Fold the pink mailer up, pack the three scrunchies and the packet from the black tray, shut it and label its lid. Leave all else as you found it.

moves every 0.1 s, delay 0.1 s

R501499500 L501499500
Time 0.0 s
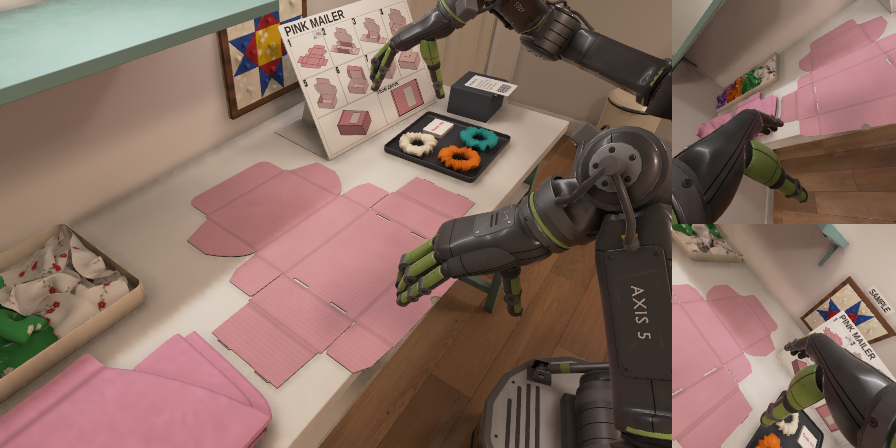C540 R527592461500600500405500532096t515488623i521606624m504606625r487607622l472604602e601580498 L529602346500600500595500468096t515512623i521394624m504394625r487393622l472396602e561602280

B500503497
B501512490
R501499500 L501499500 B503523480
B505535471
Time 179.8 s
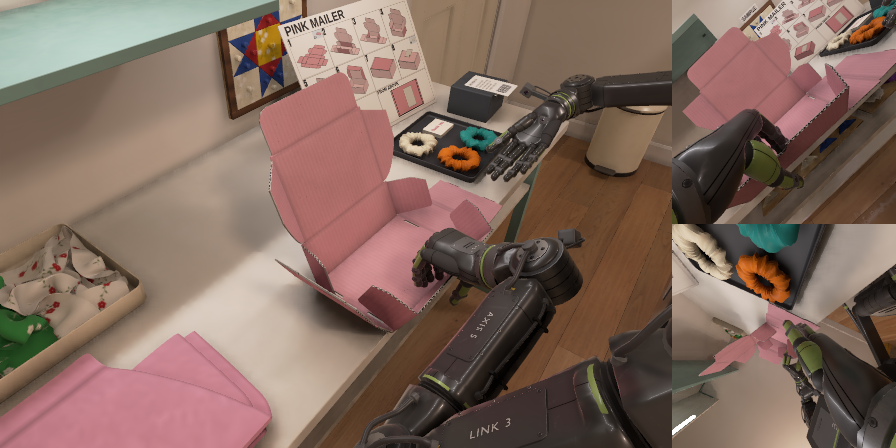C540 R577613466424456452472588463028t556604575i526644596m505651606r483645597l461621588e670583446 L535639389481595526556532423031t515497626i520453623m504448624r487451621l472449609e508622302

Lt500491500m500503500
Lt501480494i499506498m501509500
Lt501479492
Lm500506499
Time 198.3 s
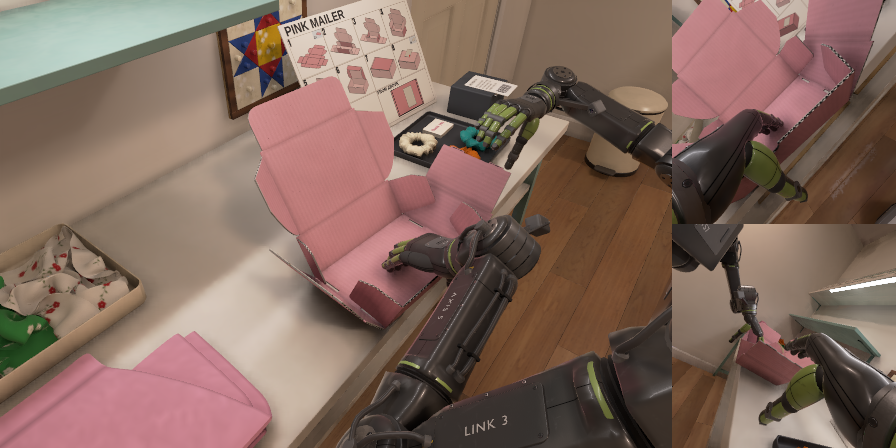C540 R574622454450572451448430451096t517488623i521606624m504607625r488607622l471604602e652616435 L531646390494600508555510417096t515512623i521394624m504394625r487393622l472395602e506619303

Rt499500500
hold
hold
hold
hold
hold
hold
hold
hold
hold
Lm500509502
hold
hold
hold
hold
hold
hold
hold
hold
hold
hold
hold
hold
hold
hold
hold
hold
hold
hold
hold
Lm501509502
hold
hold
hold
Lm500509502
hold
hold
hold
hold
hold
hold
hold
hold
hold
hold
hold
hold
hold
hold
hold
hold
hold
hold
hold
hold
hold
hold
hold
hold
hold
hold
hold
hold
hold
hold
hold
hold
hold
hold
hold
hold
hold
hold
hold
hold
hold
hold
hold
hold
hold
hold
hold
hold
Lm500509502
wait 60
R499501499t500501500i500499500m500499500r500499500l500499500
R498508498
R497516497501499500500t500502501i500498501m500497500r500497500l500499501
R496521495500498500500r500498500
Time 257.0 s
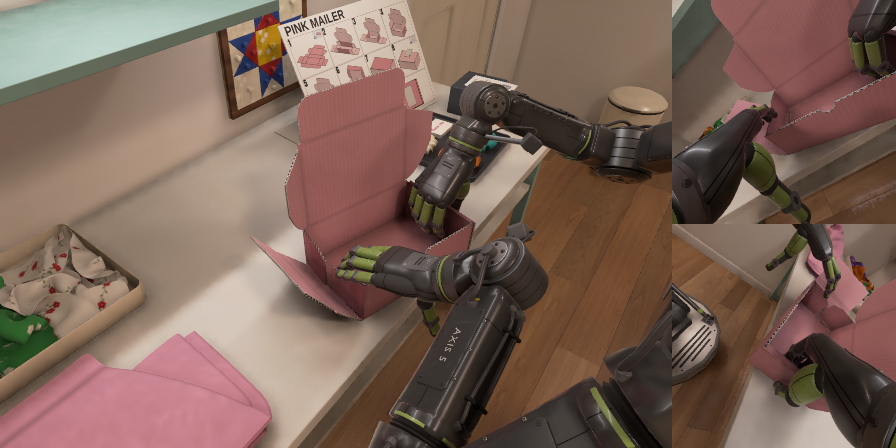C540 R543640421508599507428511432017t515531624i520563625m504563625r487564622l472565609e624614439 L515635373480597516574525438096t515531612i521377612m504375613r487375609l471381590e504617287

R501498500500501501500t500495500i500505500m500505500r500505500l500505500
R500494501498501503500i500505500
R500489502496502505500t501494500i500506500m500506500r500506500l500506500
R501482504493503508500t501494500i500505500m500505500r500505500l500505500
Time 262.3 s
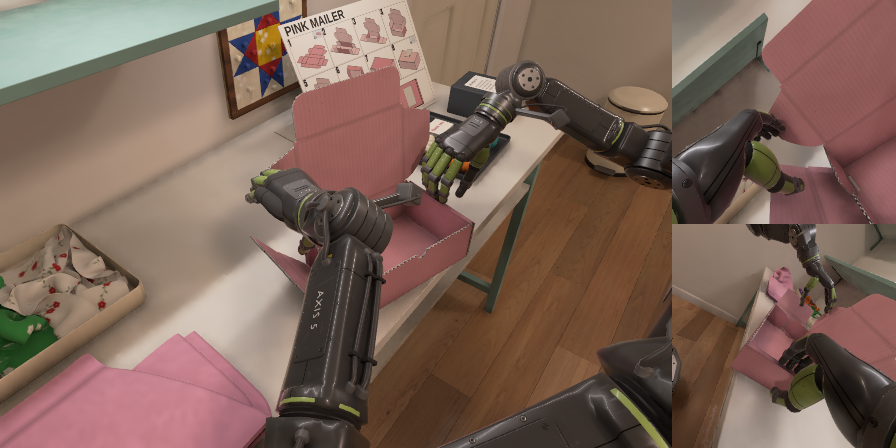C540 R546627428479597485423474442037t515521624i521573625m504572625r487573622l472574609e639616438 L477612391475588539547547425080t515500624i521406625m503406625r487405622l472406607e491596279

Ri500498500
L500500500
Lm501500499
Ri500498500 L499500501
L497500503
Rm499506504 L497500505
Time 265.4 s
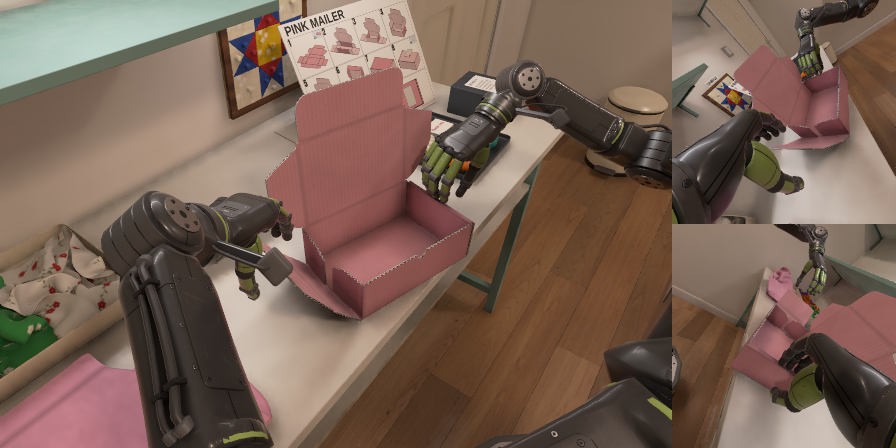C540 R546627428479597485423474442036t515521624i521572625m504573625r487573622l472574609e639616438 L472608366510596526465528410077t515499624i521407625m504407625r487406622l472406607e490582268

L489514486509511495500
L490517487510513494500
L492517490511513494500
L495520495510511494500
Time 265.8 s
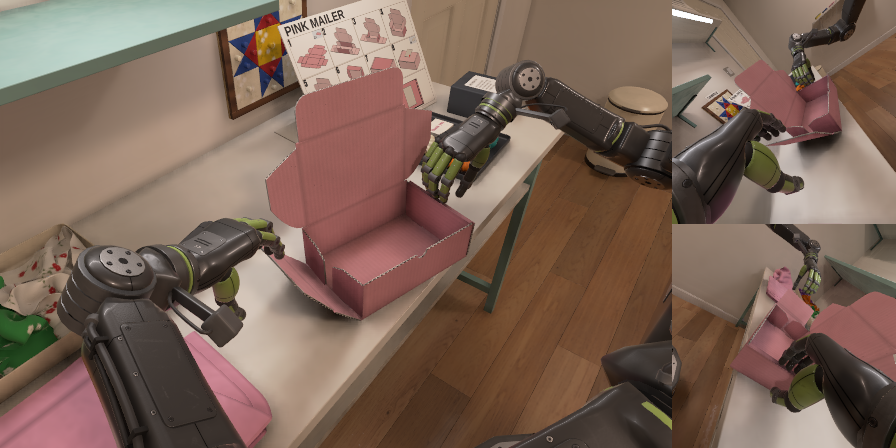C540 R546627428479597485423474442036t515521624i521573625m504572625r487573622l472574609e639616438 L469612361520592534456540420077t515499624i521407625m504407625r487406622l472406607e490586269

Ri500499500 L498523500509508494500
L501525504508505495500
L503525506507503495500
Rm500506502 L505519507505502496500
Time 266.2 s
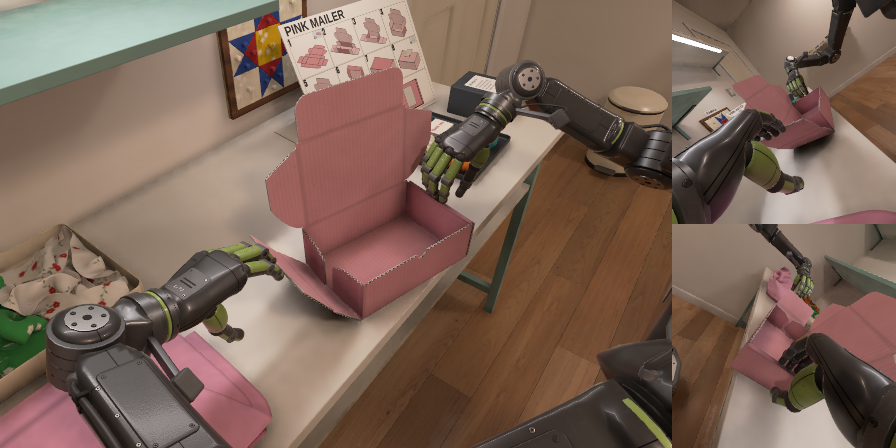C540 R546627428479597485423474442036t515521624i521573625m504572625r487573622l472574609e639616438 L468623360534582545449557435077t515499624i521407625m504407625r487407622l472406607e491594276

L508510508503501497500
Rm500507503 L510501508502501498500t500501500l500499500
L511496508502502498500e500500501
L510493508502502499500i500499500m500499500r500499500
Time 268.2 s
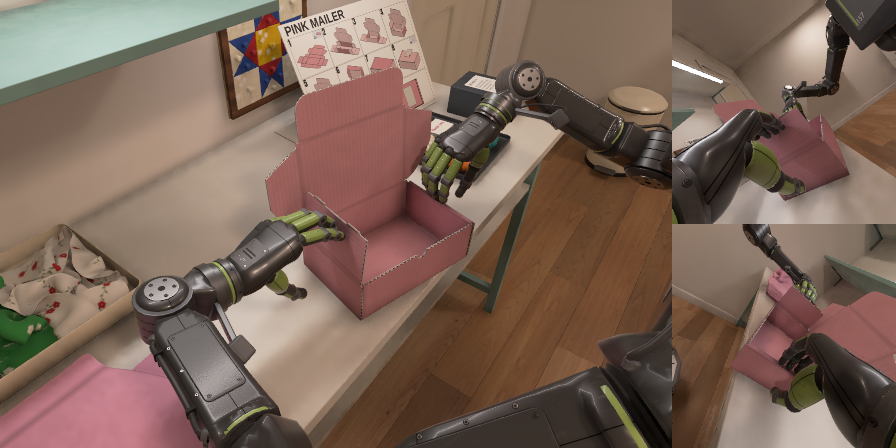C540 R546627428479597485423474442036t515521624i521573625m504572625r487573622l472574609e639616438 L488621378555567549449574456086t515503624i521402626m504403625r487403622l472402606e493603290

Ri500500501 L510501509501503499500
Ri500501500 L509501508500503499500
Ri500501500 L508503507500503500500
Ri500501500 L507504507500502501500m499500500
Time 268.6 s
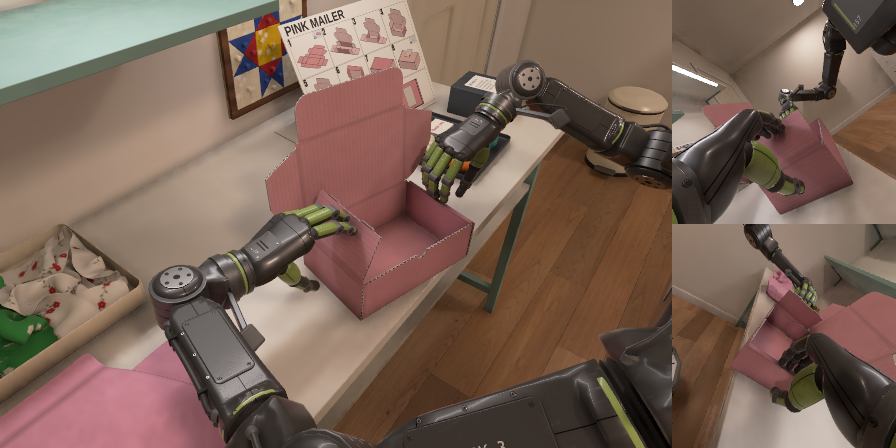C540 R546627428479597485423474442036t515521624i521571625m504572626r487573622l472574609e639616438 L492622382559566547449576459085t515503624i521403625m504404625r487403622l472402606e493604294

L508504507499502501500i500501500
L508504507498501502500t500496501i500504501m500501501r500502500l500502501
L508504506498500503500t500498500i500503501
Rm500507503 L508504506497500504500t500498500i500503500m500501500r500505500l500504502
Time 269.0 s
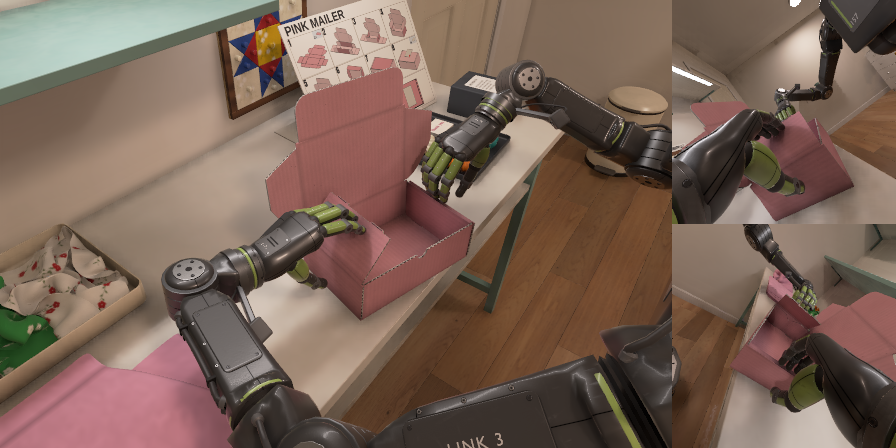C540 R546627428479597485423474442036t515521624i521572625m504572626r487573622l472574609e639616438 L495624385559567545446574460083t515502625i521404625m504405625r487403622l472403606e494605297

L507504506497500504500t500489501i500507501m500503500
L507504506496500506500t501480501i500511501m500506500r500505500l500504502
L507505505494500508500t501471498i500516500m500509500
Rm499507502 L505504504493500509500t501482498i500511499m500507499r500506500l500504501
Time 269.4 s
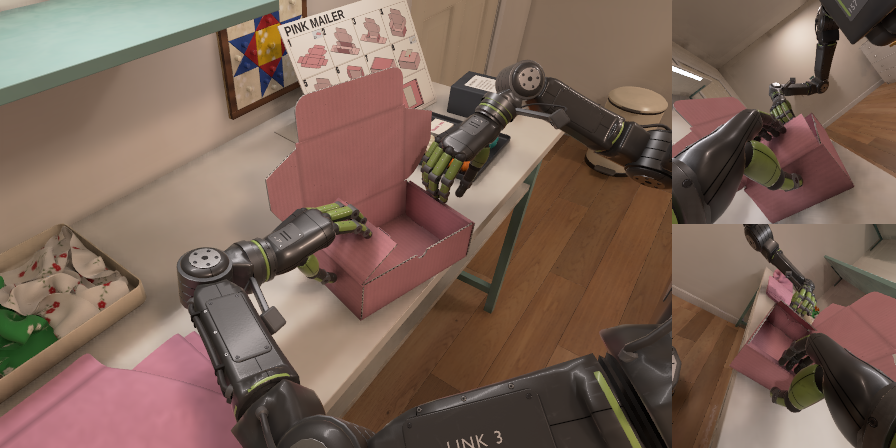C540 R546627428479597485423474442036t515521624i521572625m504572626r487573622l472574609e639616438 L498626387555573542442569457066t515491626i521411626m504409625r487408622l472407608e493604297

L505504504494500508500t501489498i500506499r500507500l500506501e495491499
L506503504496500506500t500498499i500499500m500499500
Lt500504500i500496500m500497501
hold
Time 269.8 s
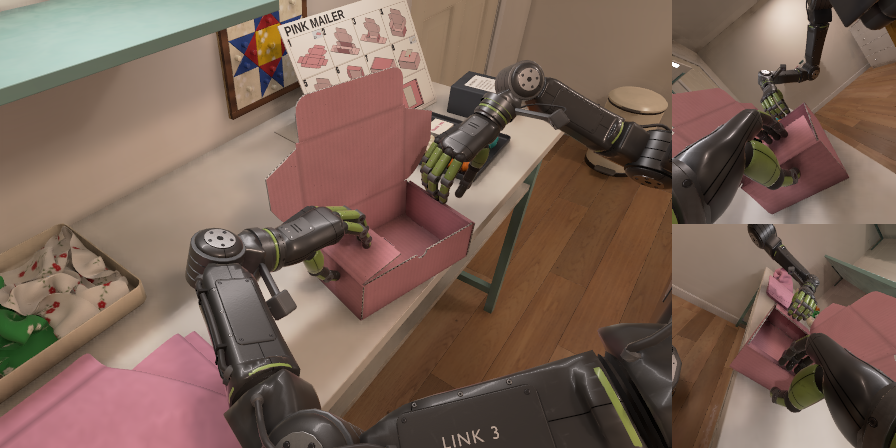C540 R546627428479597485423474442036t515521624i521572625m504572625r487573622l472574609e639616438 L499628388545582535434557451054t516486624i521419625m504415624r487416622l472414609e491601296

hold
Lt500494500i500505500m500506500r500506500l500506500
Rm500507504 L502501501499500500500i500505500m500505500r500505500l500505500
L502502501498500502500t500497500i500501500m500503500r500501500l500500501
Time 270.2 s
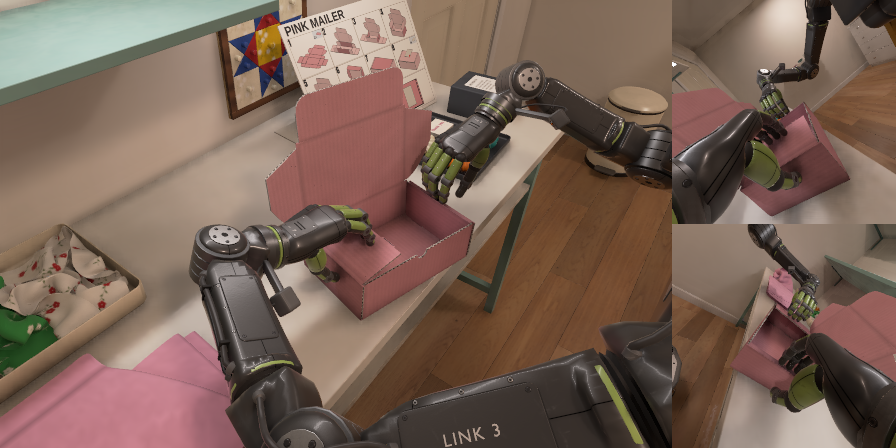C540 R546627428479597485423474442037t515521624i521573625m504573625r487573622l472574609e639616438 L500628388545582535434557451062t515491625i521416625m504413625r487418622l472416610e491601296

Ri500498500 L503503502497500503500t500500499i500497500m500499500r500495500l501497500
Ri500499500 L503505502496500505500t500501500i500496500r500493500l501495500
L503505502495500506500t500499500i500498500m499500500r500497500l500497499
L503505501495501506500m500501500
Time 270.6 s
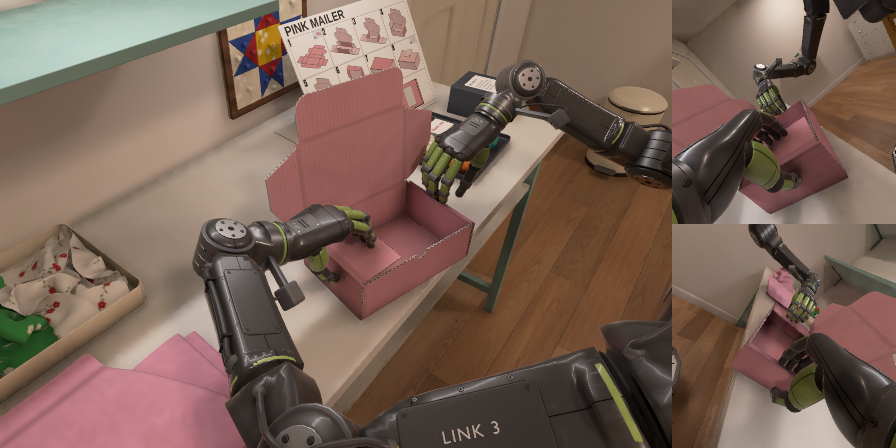C540 R546627428479597485423474442036t515521624i521573626m504572625r487573622l472574609e639616438 L500629389540586531431551448062t515492624i521416625m504415625r487416622l473415610e491600296

L502505501495501506500t500494500i500502500r500506500l500505499
Rm499507503 L502505501495501506500t500491500i500504500m500502500
L501505501496501506500
Ri500498500 L501506501496502506500t500492500i500504500m500503500
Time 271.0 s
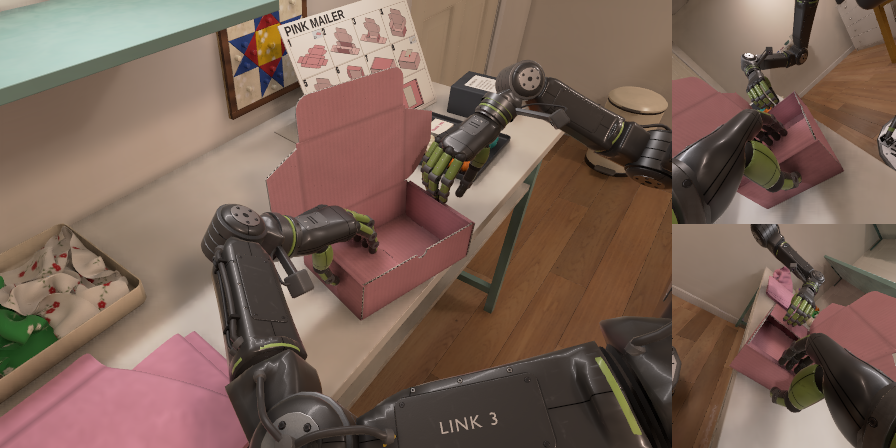C540 R546627428479597485423474442036t515521624i521573626m504573625r487573622l472574609e639616438 L500631389533591524427541446060t515491624i521417625m504416625r487420622l473418609e490598297

L501507502495502506500t500494500
L501506502495501507500
L500506501496501506500
Ri500498499 L500506500496501505500t500493500i500504500m500503500r500503500l500503500
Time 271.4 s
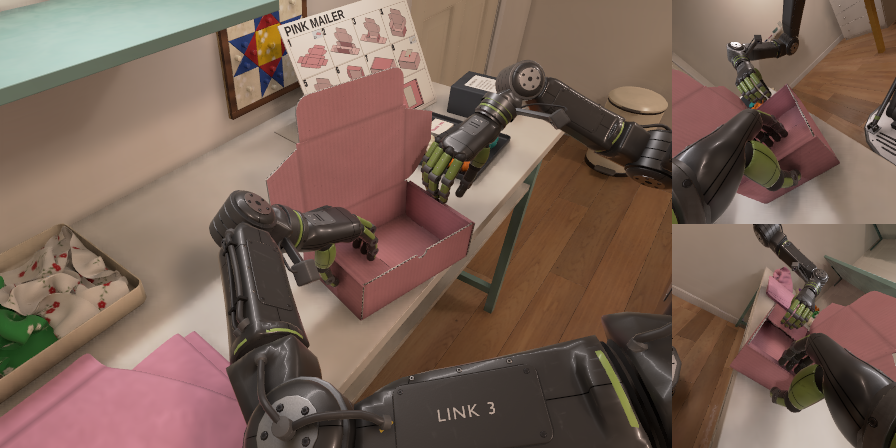C540 R546627428479597485423474442036t515521624i521573626m504572625r487573622l472574609e639616438 L500634389524596517422530445055t516488624i521419625m504418625r487421622l473419609e489596300

L499506500496501505500
L499505499496502505500t500493499i500504500r500504500l500503500
Ri500500501 L499505499496502505500t499493499i500504500m500503500r500503500l500503500
L499504499497501505500i500505500r500503500l500503500
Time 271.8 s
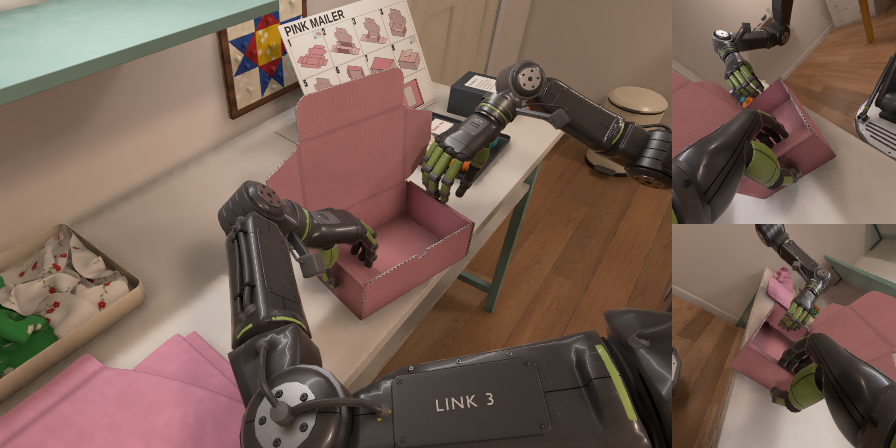C540 R546627428479597485423474442036t515521624i521571625m504573625r487573622l472574609e639616438 L500636389517598511419520445048t516484624i521422625m504420625r487424622l473422609e489594301

Ri500501500 L499504499497501505500t500495500m500503500r500503500l500503500
Rm500507502 L499504499496501505500t500495500i500505500m500503500r500503500l500503500
Ri500501500 L498503499497501505500t500495500e497493503
L498503498497501504500t500495499i500505499m500503499r500503500l500503500
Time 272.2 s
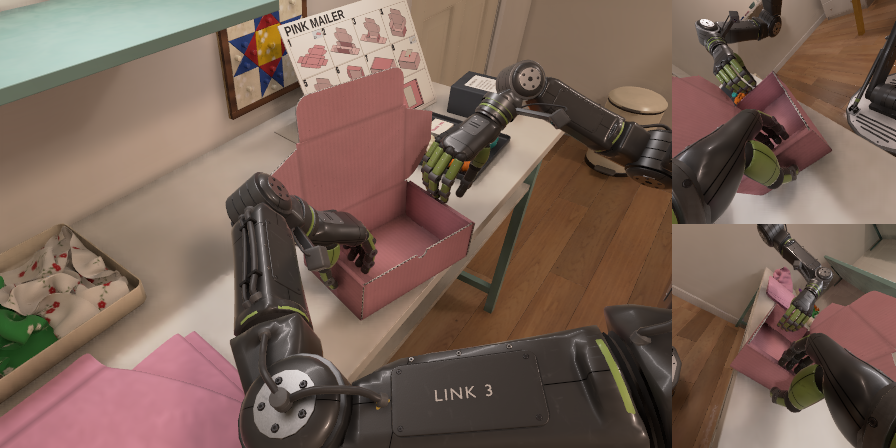C540 R546627428479597485423474442036t515521624i521572625m504573626r487573622l472574609e639616438 L499637388510599506417511445041t515480624i521425625m504424625r487428622l473426609e488593303

L498503497498500504500t500494499i500505499m500503500r500503500
Rm499506502 L498502498498500504500i500505499l500503500
L498501497498500503500t500495499i500505499m500502500r500502500
Rm499505502 L499500497t500494499i500506499m500503499r500502500l500502500
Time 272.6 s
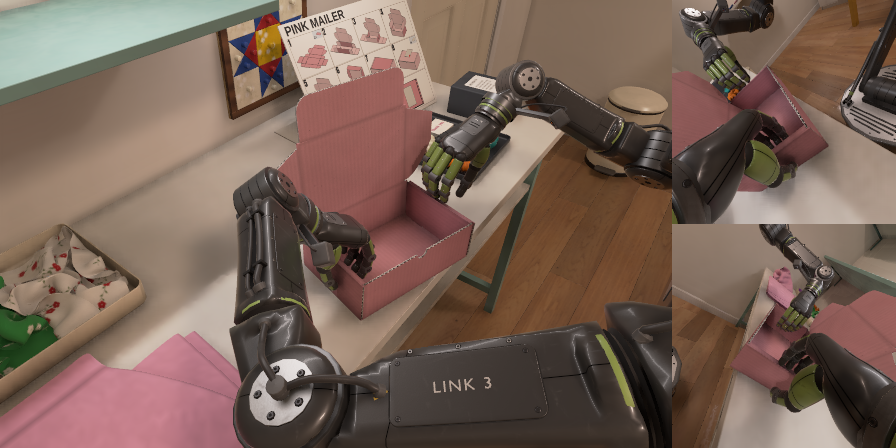C540 R546627428479597484423474442037t515521624i521572625m504573625r487573622l472574609e639616438 L498638387503600503416504446033t515476623i521428625m504427625r488431622l473429609e487591303

Ri500501500 L498500497t500494499i500506499
L498500497t501494499i500507499m500502500
L499499497499500501500t501493499i500508499m500502500r500502500l500502500
L500499498t501493499i500508499m500503500
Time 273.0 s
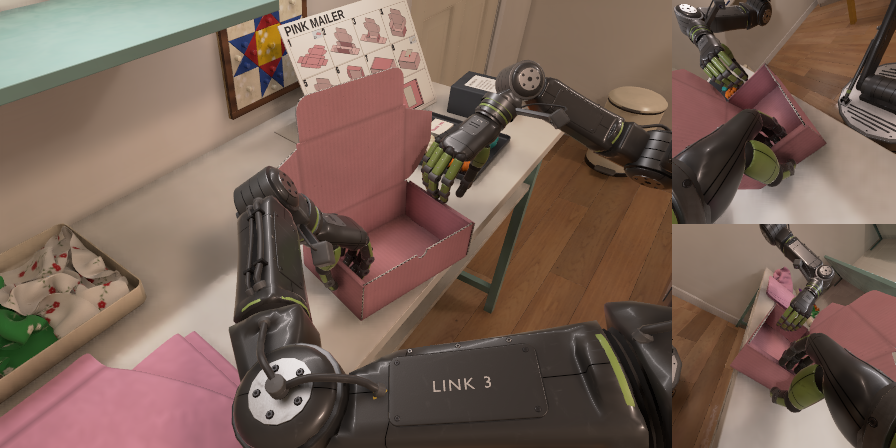C540 R546627428479597484423474442037t515521624i521572625m504574625r487573622l472574609e639616438 L497638387502600501416503446026t515472623i521430625m504430624r488432622l473431609e487590303

Rm500503503 Lt501491499i499508499m500503500r500502500l500502500
Lt501490498i499509498m500504500r500503500l500502500
Lt501488497i500509498m500504500l500503500
Lt502486496i500509497m500504499r500503500l500504500
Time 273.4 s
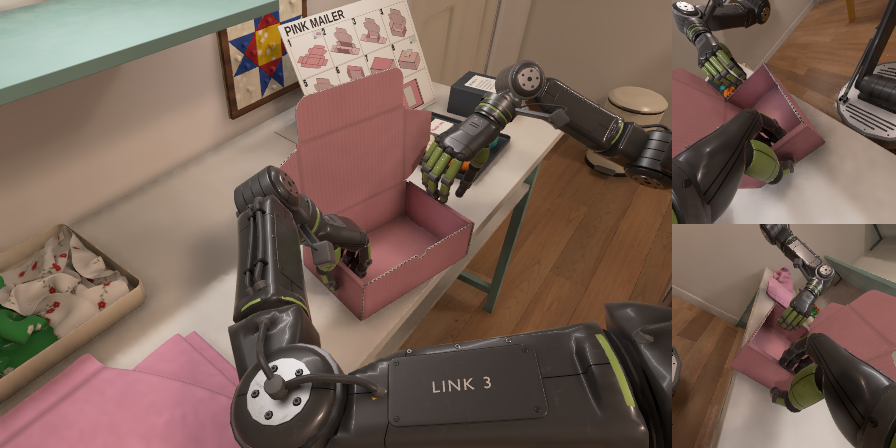C540 R546627428479597484423474442037t515521624i521573625m504573625r487573622l472574609e639616438 L497638386501600501416501446020t515469623i521435625m504434624r488435622l472433609e487590303

Lt502485495i500511497m500504499r500503500
Rm500503502 Lt502484495m500504499
Ri500499500 Lt502482494i499512497m500504499
Lt502480494m500504499r500504499l500501500
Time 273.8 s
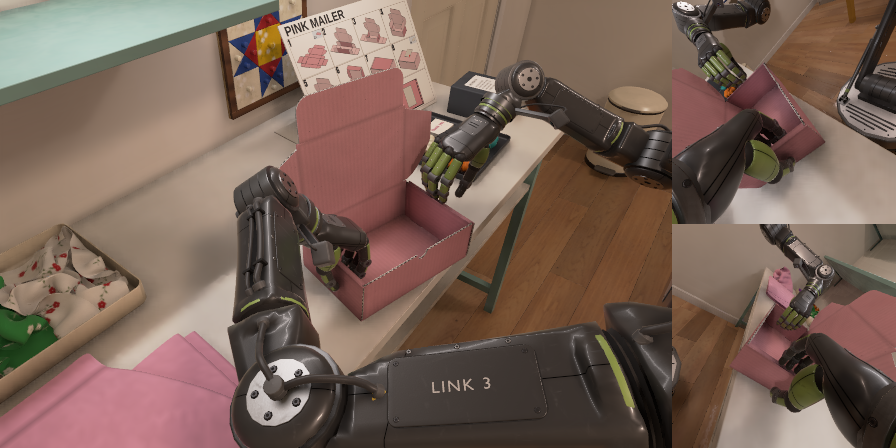C540 R546627428479597485423474442037t515521624i521573625m504573625r487573622l472574609e639616438 L497638386501600501416501446017t515468623i521436625m504436624r487438622l472437609e487590303

Lt502479493i499513496m500504499
Lt503477492i500514496m500505499l500502500
Lt503476491i500514495m500505498r501504499
Lt503475490
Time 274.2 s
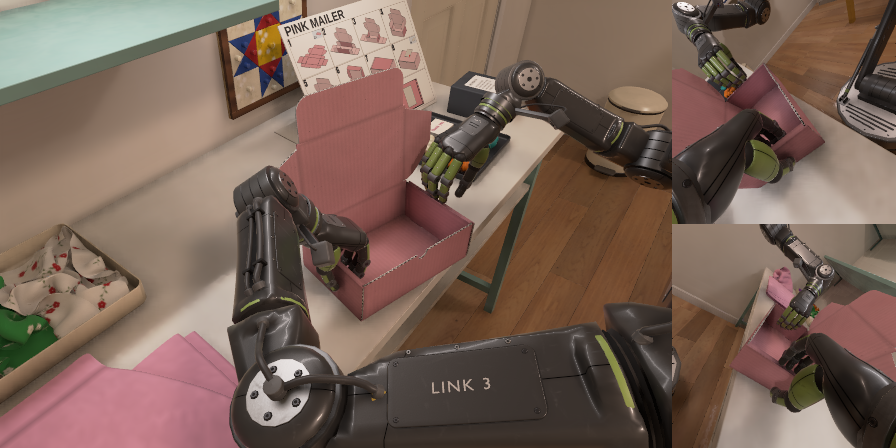C540 R546627428479597485423474442036t515521624i521573625m504573625r487573622l472574609e639616438 L497638386501600501416501446016t515468624i520438625m504438624r487440622l472438609e487590303

hold
Lt503474490r500503499
Lt503475490i499513496
Rm499503502 Lm500503499
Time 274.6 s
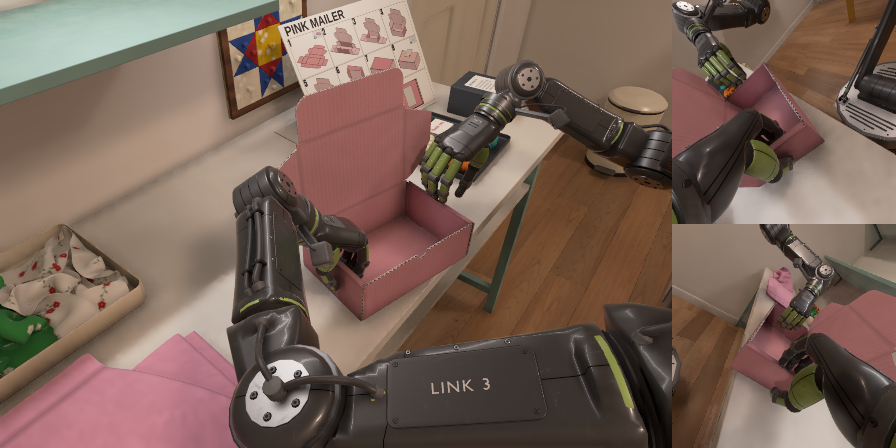C540 R546627428479597485423474442036t515521624i521572625m504572625r487573622l472574609e639616438 L497638386501600500416501446012t515466623i521439624m504440623r488441622l472439609e487590303

hold
hold
hold
hold
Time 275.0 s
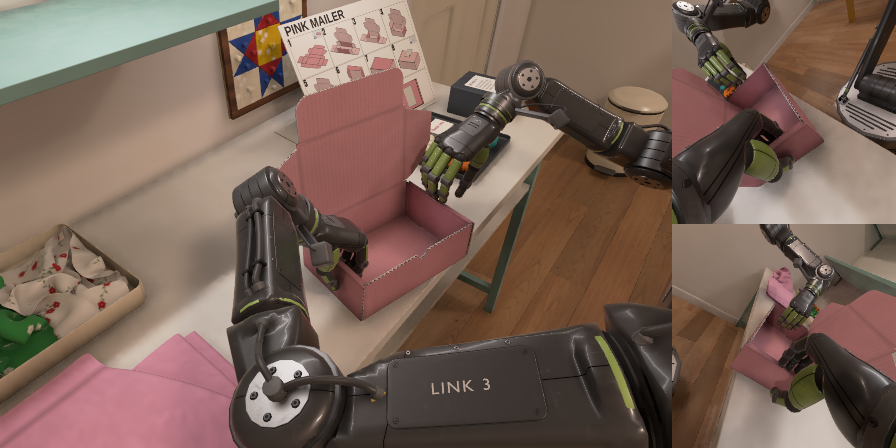C540 R546627428479597485423474442036t515521624i521572625m504572625r487573622l472574609e639616438 L497638386501600500416501446010t515466623i520441624m504440623r488442621l472439609e487590303

hold
hold
hold
Rm500504502
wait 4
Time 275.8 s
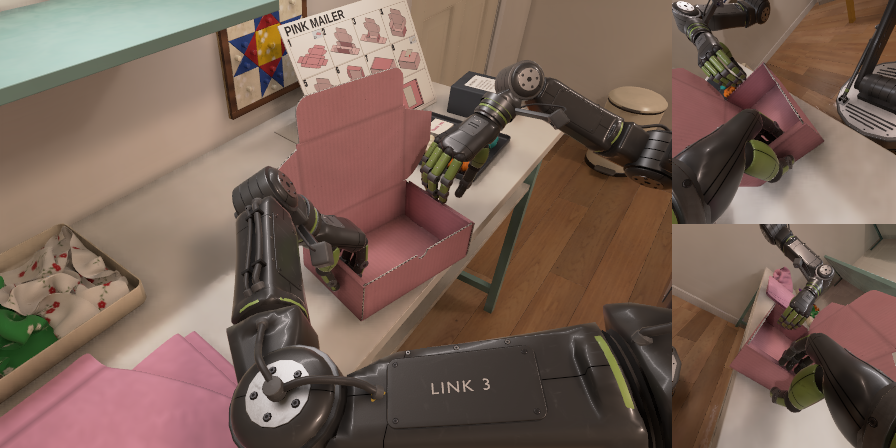C540 R546627428479597485423474442036t515521624i521572625m504572625r487573622l472574609e639616438 L497638386501600500416501446010t515466623i520441624m504441623r488442621l472439609e487590303

hold
Ri501500500 L502499501
Ri501500501 L502498501501500499500
L501498501
L501497500501500499500t503477491
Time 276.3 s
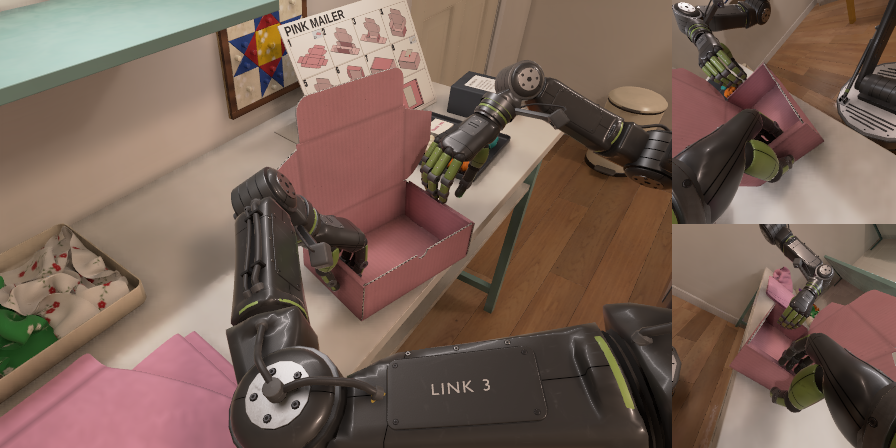C540 R546627428479597485423474442036t515521624i521572626m504573625r487573622l472574609e639616438 L497638386502600501416502446009t515465623i520441624m504441623r488442621l472439609e487590302

L501497500501500499500t504476490i500513495m501505499r500503499l500503500
L501497500501500499500i500514495
Lm500505499r500503499
Ri500501500 Lt503477491l500502500
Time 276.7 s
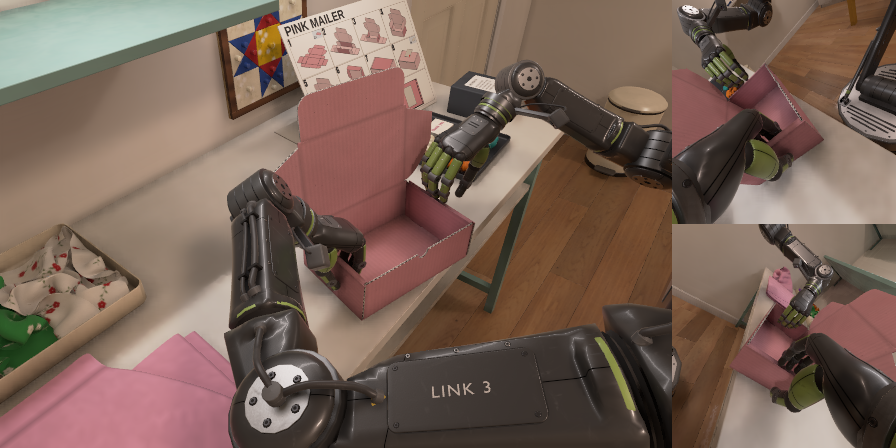C540 R546627428479597484423474442036t515521624i521572626m504572625r487573622l472574609e639616438 L496638385503600502416504445004t515462622i521443624m505443623r488444621l472442609e487590302

hold
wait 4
Ri499500500 L502499501500500501500
L503500502499500503500
L503500502498500504500
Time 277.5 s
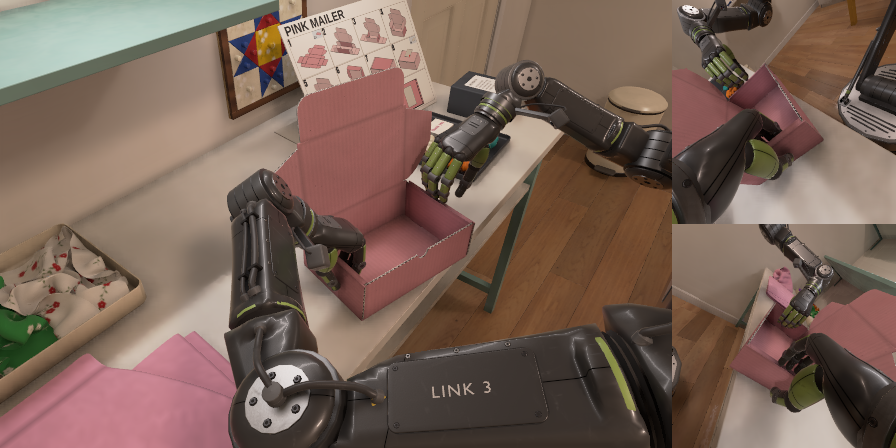C540 R546627428479597484423474442036t515521624i521572626m504572625r487573622l472574609e639616438 L496638385503600502416503445004t515462623i521443624m504443624r488444621l472443609e487590302

L503500502498500503500
L503501502498501503500
L503501502498501504500
L503502502497500504500
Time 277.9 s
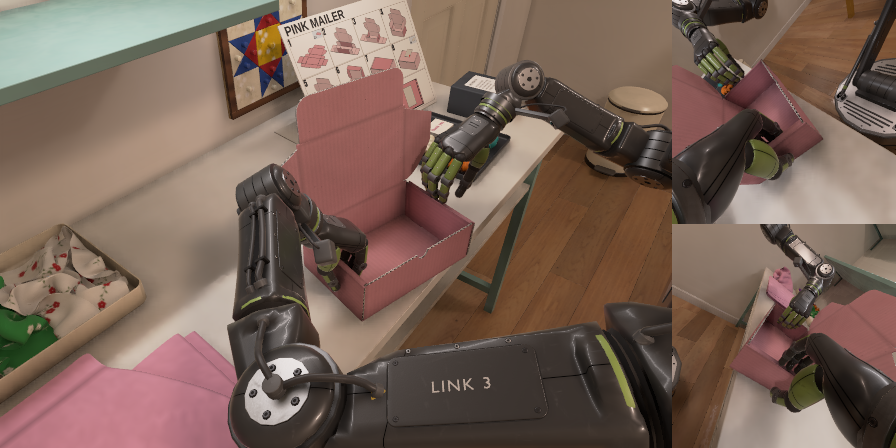C540 R546627428479597485423474442036t515521624i521572626m504573625r487573622l472574609e639616438 L496639385497600498416497445004t515463623i521443624m504444623r488445621l472443609e487589303

Rm500503502 L503503502497500504500
L503504501498500504500
L503504501498500503500
Ri500500499 L502504501498500502500
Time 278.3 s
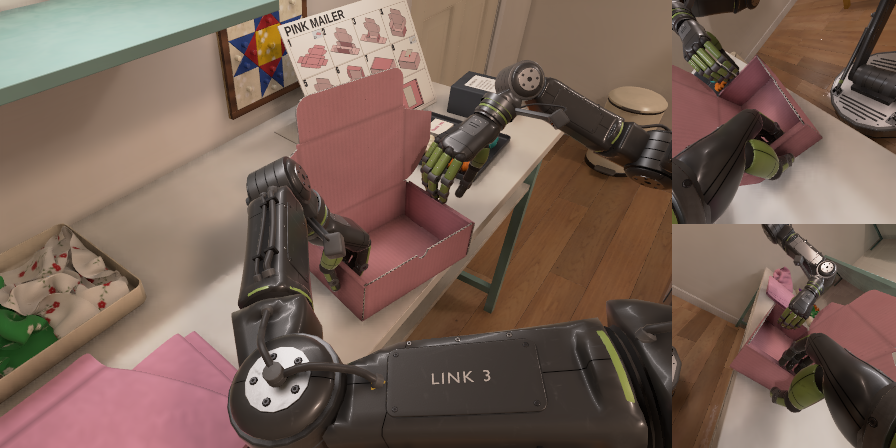C540 R546627428479597485423474442036t515521624i521572626m504573625r487573622l472574609e639616438 L496639385491599495417490445004t515463623i521444624m504444623r488445620l472443609e486588304

L502504501
hold
Ri500500501
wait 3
Lt503475489
hold
Rm500502501
Ri501500499
hold
Ri501500500
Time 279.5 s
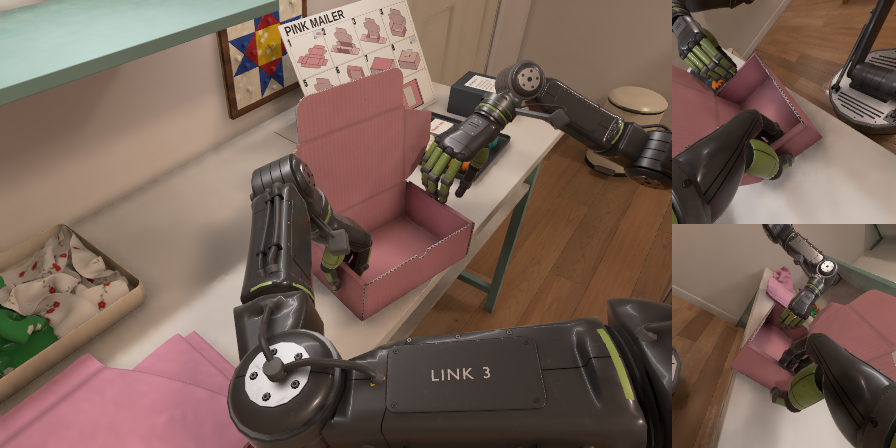C540 R546627428479597485423474442036t515521624i521572625m504573625r487573622l472574609e639616438 L496639385490599493417488445004t515463623i521444624m504444623r488445620l472443609e486588305

hold
hold
hold
hold
hold
Rm500502502
Ri500500501
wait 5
Ri499500500m501501502
hold
hold
Rm500501501
hold
hold
hold
hold
Ri501501499
Lt502475489i499511496m501504499
hold
Lt501477490i500509497m500503499r500500501
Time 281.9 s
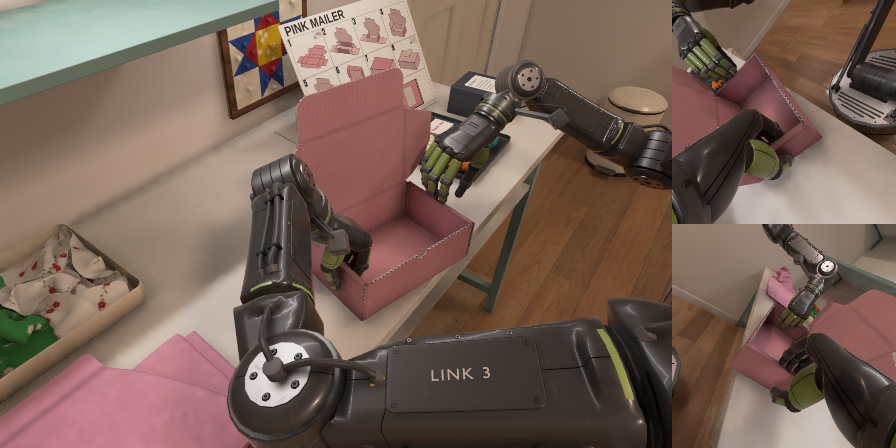C540 R546627428479597485423474442036t515521624i521572625m504573625r487573622l472574609e639616438 L496639385490599493417488445004t515463623i521444624m504444623r488445620l472443609e486588305

Ri500499501 Lt501479491m500502499
Lt500489496i500504498m500501499
L502503501t500499500i499500500m501500500r500500499
Lt500501500i499498500m500498500r500499499l500498500
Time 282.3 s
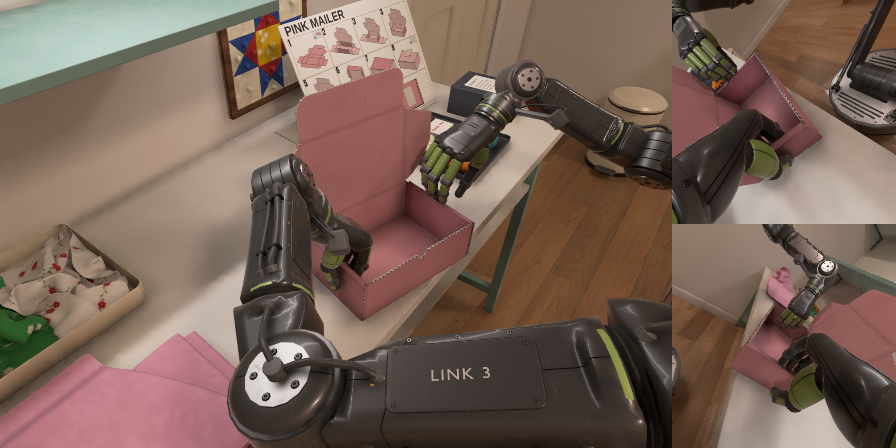C540 R546627428479597485423474442036t515521624i521573626m504572625r487573622l472574609e639616438 L497639385490599493417488445005t515464623i521444624m504444623r488445621l472443609e486588305

L502502500
L501499500t500500499i500498500m500498500r500497500l500497500
L500498500t500500499i500499500m500498500r500497500
L500498500l500498500
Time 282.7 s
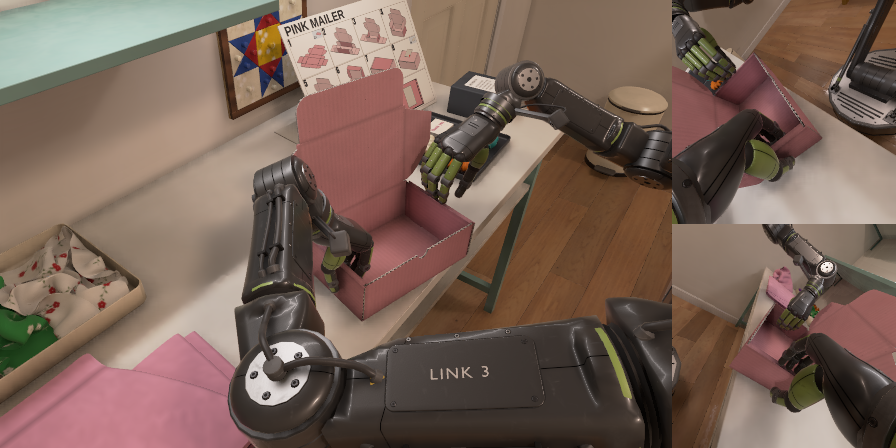C540 R546627428479597485423474442036t515521624i521573626m504573625r487573622l472574609e639616438 L497639386490599493417488446010t515467624i520442624m504442623r488444620l472441609e487588305

hold
hold
Ri499499499
Rm499501502 Lt501499500
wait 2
L500498499
Ri501499500
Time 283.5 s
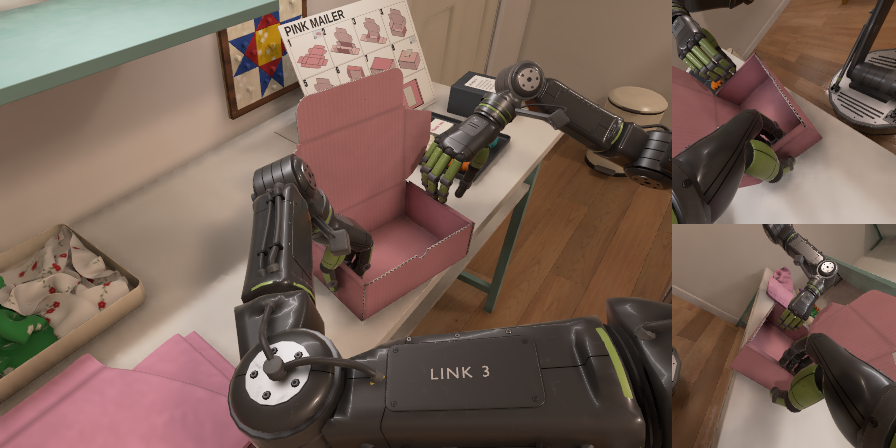C540 R546627428479597485423474442036t515521624i520572625m504572625r487573622l472574609e639616438 L497639386490599493417488446012t515468623i520441624m505441623r488441620l472439609e487588305

Lt500499500
Rm500502503
hold
Lt499504500i500496500m500496501r500494500l500493500
L501498500501500499500t499505501i500494501m500495502r500493501
Ri500501500 L500497500502500498500t500507500i501492501m500492501r500491501l500491500
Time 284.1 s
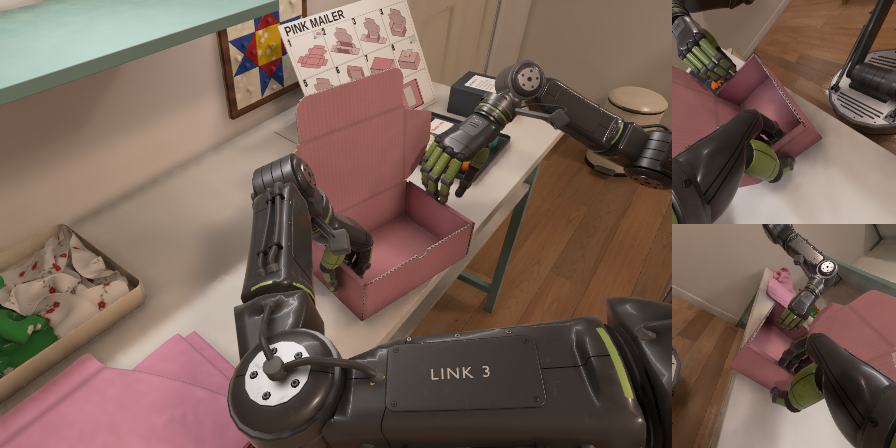C540 R546627428479596485423474442036t515521624i521572625m504572626r487573622l472574609e639616438 L497639386490599493417488446015t515469624i520439624m505439624r488438620l472435609e486588305

Rm500502502 L500497499502500497500t500506501i501493501m500494501
L500498499502500497500t500504500m500495500r500496500
Ll501499500
L500499499
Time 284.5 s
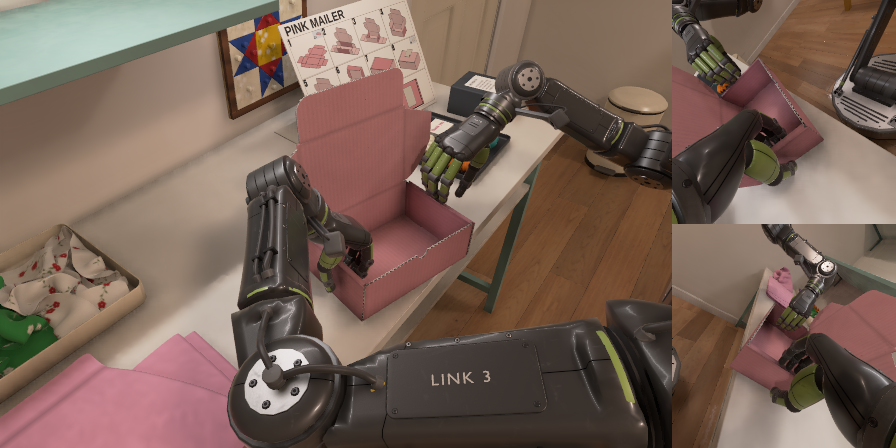C540 R546627428479596485423474442036t515521624i521573625m504572626r487573622l472574609e639616438 L497638386493600496417492445028t515475624i521432625m505432625r488431621l472429609e486588304

hold
hold
L500490500501500498500t500501500i500499500r500499500l500499500
L500479500503500495500t500503500i500497500m499498500r500498500l500497500
L498472500505499492500
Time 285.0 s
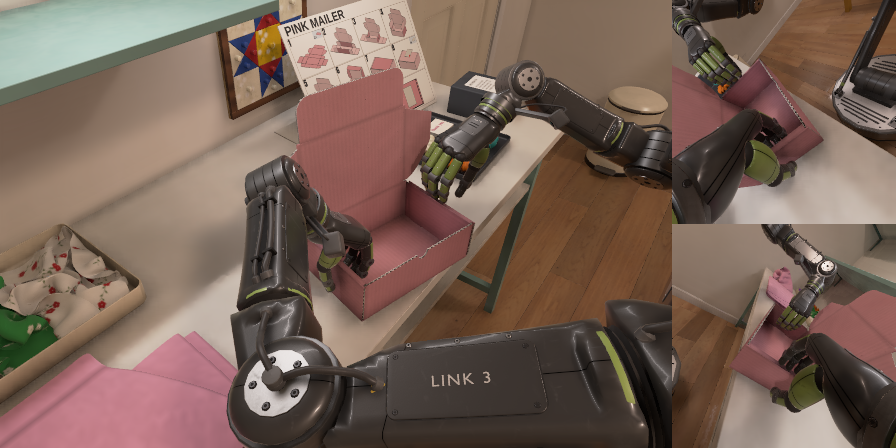C540 R546627428479596485423474442036t515521624i521573625m504572626r487573622l472574609e639616438 L497636386495600497416494445030t515476624i521431625m505431625r488430621l473428609e486588303

L495472499506498490500i500498500m500498500r500498500
L489477498508496488500
L485484497509496488500e500501489
L485494496508497490500
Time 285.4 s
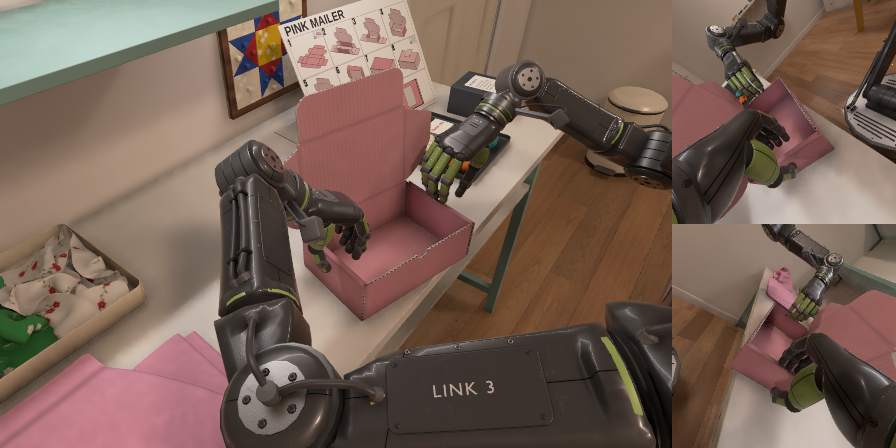C540 R546627428479596485423474442036t515521624i521573625m504572626r487573622l472574609e639616438 L496626386507600504418508444035t515478624i521428625m504428625r487428621l473426609e486587300

Rm500502501 L487500497505498494500
L493502497502499497500
L498500499
hold
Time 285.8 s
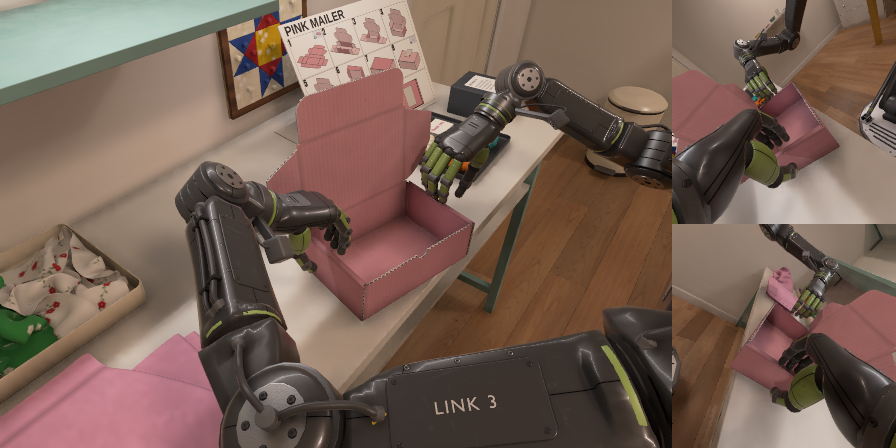C540 R546627428479597485423474442036t515521624i521573625m504573625r487573622l472574609e639616438 L490624385519597515422524442035t515478624i521428625m504428625r487427621l473426609e486588298

Rm500502502
hold
Ri500499500 L500503500
Ri499499501 L500506501
L500507500
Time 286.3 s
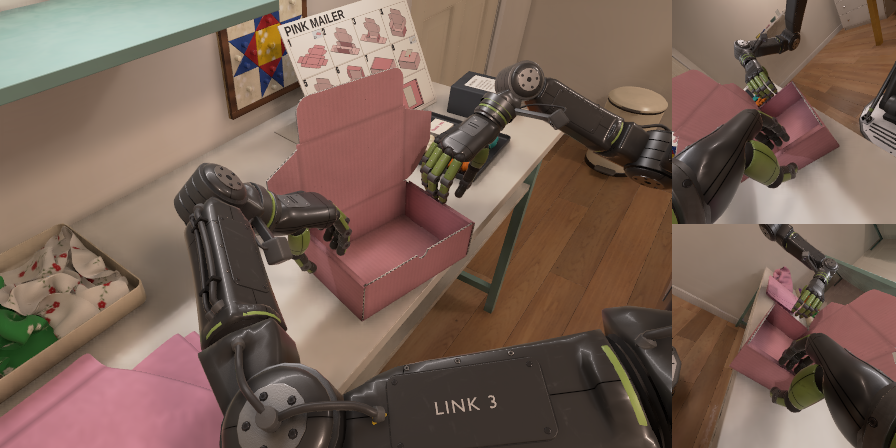C540 R546627428479597485423474442037t515521624i521573625m504573625r487573622l472574609e639616438 L490624385519597515422524442035t515478624i521428625m504428625r487427621l473426609e486589298

Ri500499500 L500505499
Rm499502503 L500504499
L500505500
L500505500m500500501
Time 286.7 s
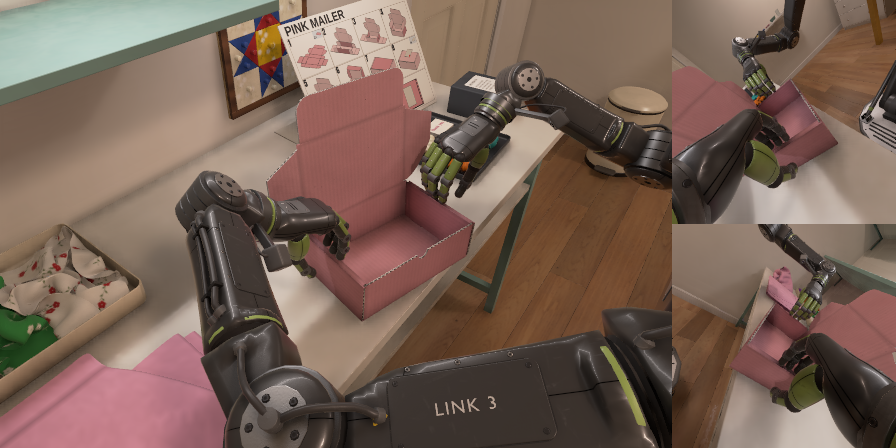C540 R546627428479597485423474442036t515521624i521573626m504573625r487573622l472574609e639616438 L490627385519597515422524442036t515478624i521428625m504428625r487427621l473426609e487590298

L500505500
Rm500502502 L500505499
Lm499499501
hold
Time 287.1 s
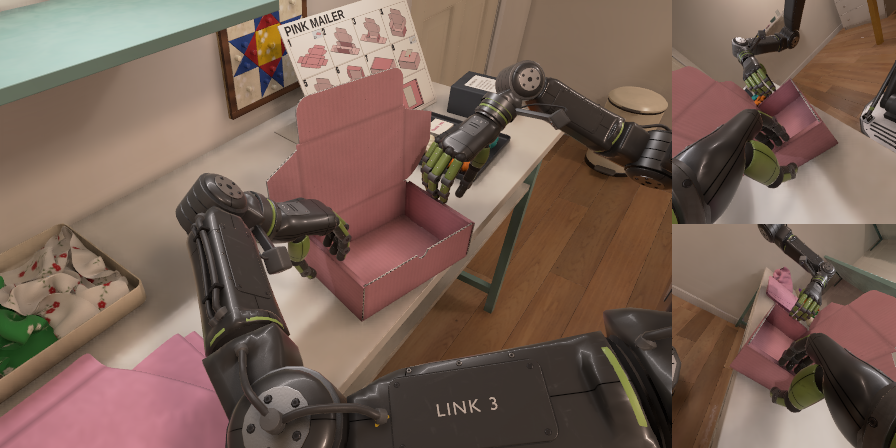C540 R546627428479597485423474442036t515521624i521572625m504573626r487573622l472574609e639616438 L490627385519597515422525442036t515478624i521427625m504428625r487427621l473426609e487590298

L500504499
Rm500501502
L499503499m500502500
Rm501501502 Li499503500
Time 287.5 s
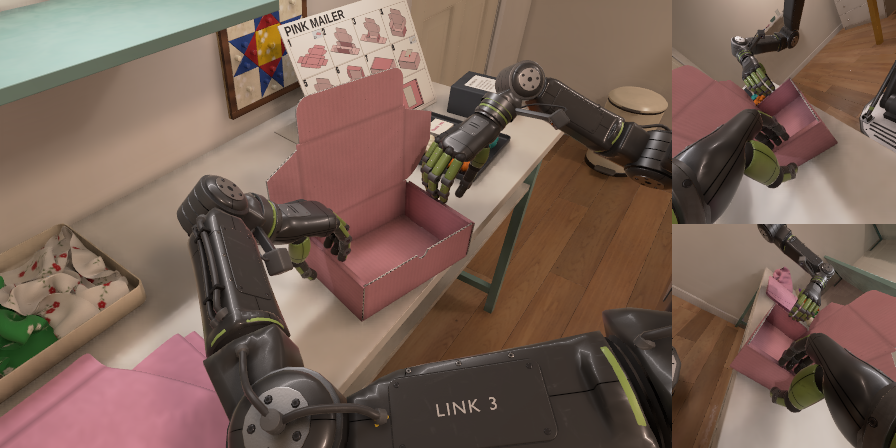C540 R546627428479596485423474442036t515521624i521572625m504573626r487573622l472574609e639616438 L490628385519597515422525442038t515478624i521426625m503426626r487427621l473426609e487590298

L498504498
Lm501503500
L498504498i500504500
Rm500500501 Lm501504499r500500501
Li500505499m500505499
L498503498r500501500
Li500505499m500506499
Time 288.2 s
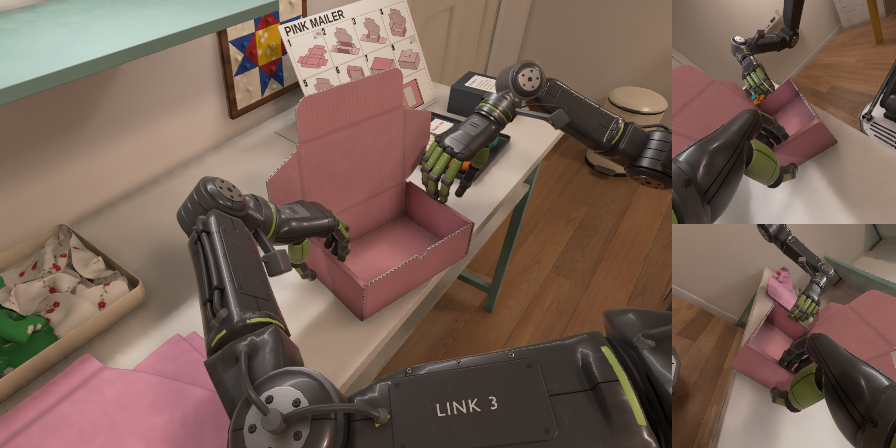C540 R546627428479596485423474442036t515521624i521572625m504573626r487573622l472574609e639616438 L490629385519597515422525442038t515478624i521426626m504426626r487426622l473426609e487591298

R501505498 L499502498i500506499
R501504498m500499501 L500502499
R500504499 L499502499499499500500m500506498r500501500
R498504500501498498500 L499501498499498500500
R496504503501497498500 L498501497499497501500
